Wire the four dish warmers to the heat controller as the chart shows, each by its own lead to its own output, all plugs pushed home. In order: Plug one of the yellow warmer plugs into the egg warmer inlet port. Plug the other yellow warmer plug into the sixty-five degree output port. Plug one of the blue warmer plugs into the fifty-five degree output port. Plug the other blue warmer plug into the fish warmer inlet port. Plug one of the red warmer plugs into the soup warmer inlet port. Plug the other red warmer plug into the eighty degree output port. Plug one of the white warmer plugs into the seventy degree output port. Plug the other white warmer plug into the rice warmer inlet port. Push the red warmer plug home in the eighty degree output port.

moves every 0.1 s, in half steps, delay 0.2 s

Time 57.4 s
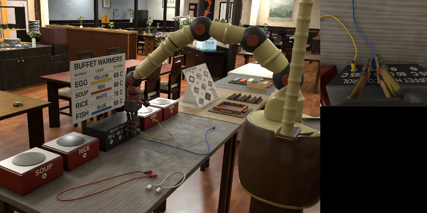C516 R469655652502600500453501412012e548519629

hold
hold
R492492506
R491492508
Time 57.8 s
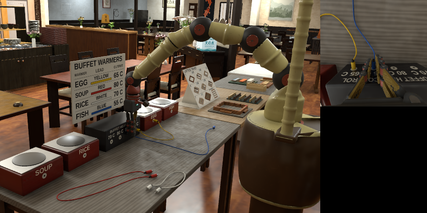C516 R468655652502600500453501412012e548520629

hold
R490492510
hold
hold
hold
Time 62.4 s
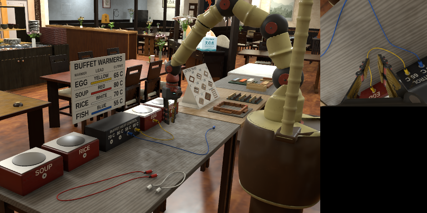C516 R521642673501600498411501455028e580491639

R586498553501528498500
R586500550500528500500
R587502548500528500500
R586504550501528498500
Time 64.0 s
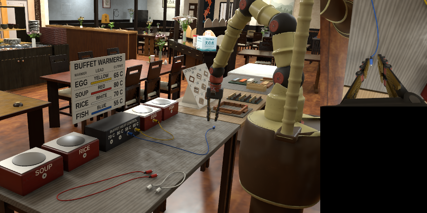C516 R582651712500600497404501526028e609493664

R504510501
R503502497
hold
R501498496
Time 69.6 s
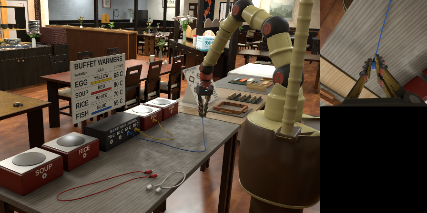C516 R566650729502600498406501467013e600500672

R461498535502462501500
R460500537502460501500
R457502540502462501500
R453502542500462500500
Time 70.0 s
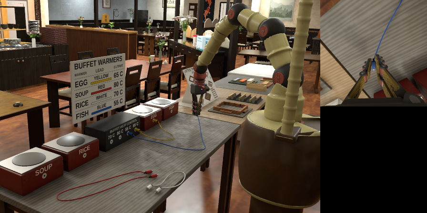C516 R558650736501600499418501443013e596505675

R447502542502464501500
R444504540502466501500
R445504535502472501500
R451504532502478501500
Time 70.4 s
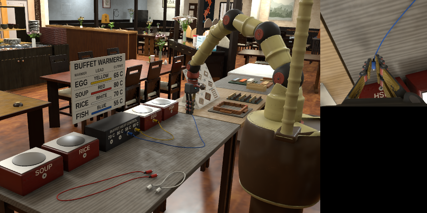C516 R548652745502600499435500424013e591513679

R457504530502484501500
R464506525502488501500
R471504520
R477502512
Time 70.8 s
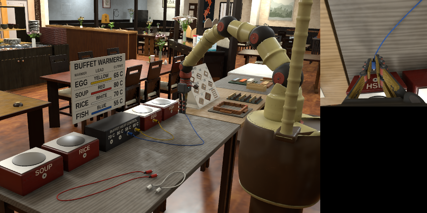C516 R539653752502600499447500415013e586521683

R485500506
R490498502
hold
R498498499500498500500
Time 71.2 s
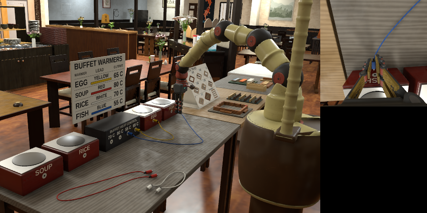C516 R534655755501600500448501414013e584524684

hold
hold
hold
hold
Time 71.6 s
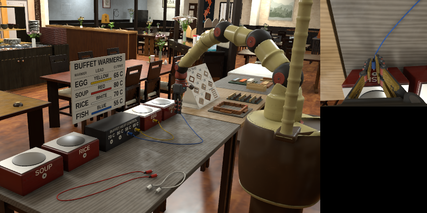C516 R534655755501600500449500414013e584525684

R500496497
R497496497500498500500
R493496499
R492494501501496498500
R490492502
R490494502
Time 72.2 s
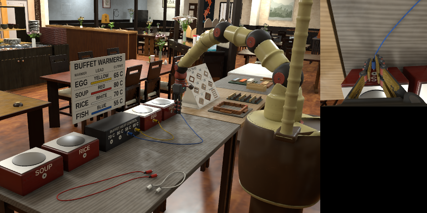C516 R533655755502600500450500413013e583526684

R492496504
R493498502500498503500
R493496502
R494496501
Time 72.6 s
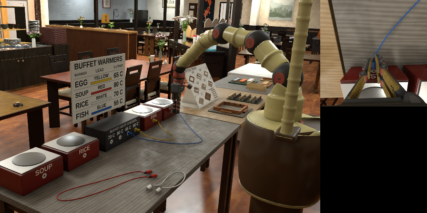C516 R531655756502600500451501413013e582527684

R494496501
hold
hold
R497496497
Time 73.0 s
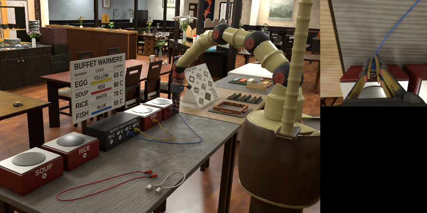C516 R530655757501600500452500412013e582528685

hold
R497496497500500500500
hold
hold
hold
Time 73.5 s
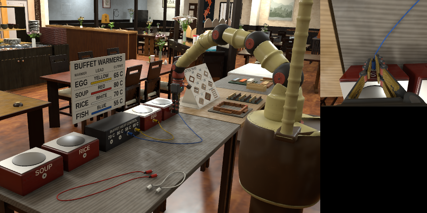C516 R530655757502600500452501413013e582528685

hold
R497496497
R496496499502500501500
R494496501
R490496502
R487494503
R486494504502500504500
R486494504
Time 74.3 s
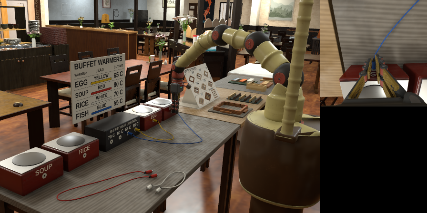C516 R530655757502600499451501413013e581529685

R487494503
hold
hold
hold
R489494501
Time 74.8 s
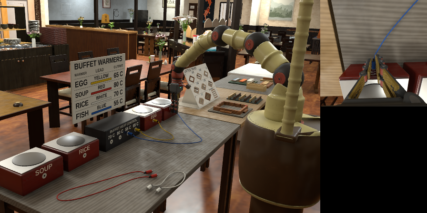C516 R529655758502600500451500413013e581530685

hold
R487492503
hold
hold
R487494503
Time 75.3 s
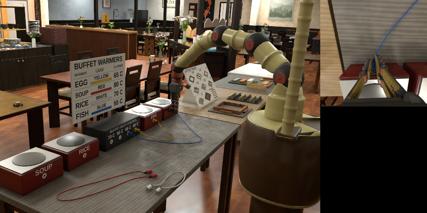C516 R529655758502600499451500413013e581530685

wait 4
R490494500
R491494498
R495494496
R498494493502498501500
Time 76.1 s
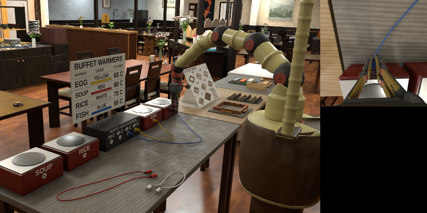C516 R529655758502600500451501413013e581530685

R499494494
R501494493
R502494494
R504494493500500500500
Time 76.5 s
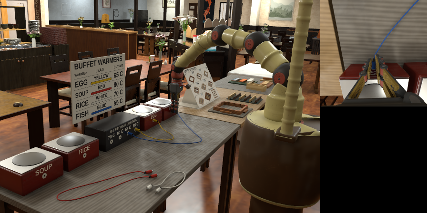C516 R529655757502600500452501412013e581529685

hold
hold
R504494493499500502515
hold
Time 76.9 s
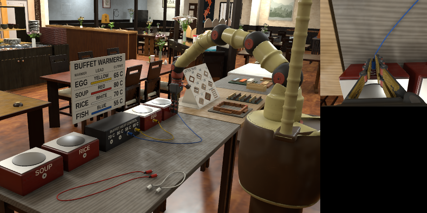C516 R529655757502600501452502413013e581528684

hold
hold
hold
hold
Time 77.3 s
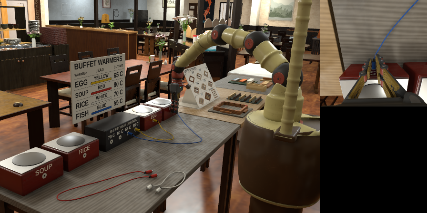C516 R529655757501600500451501413019e582528684

hold
hold
hold
hold
